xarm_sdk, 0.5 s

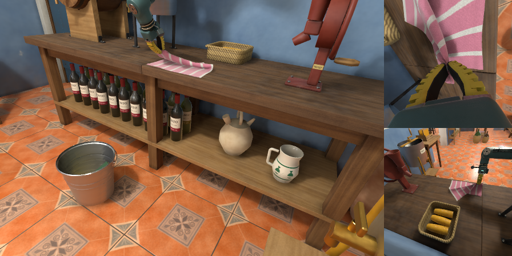R 64 112 763, -26 49 -83, 39 -73 -56, 1. Base. Camera 1064 -292 980, -73 45 -51, 49 87 7
arm.set_servo_cartesian([64.4, 111.8, 763.0, -146.1, 0.0, 27.9])
arm.set_gripper_position(7)
base.move(0.0, 0.0, 0.0)

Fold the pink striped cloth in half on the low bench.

arm.set_servo_cartesian([65.4, 109.9, 761.7, -146.1, 0.0, 27.9])
arm.set_gripper_position(9)
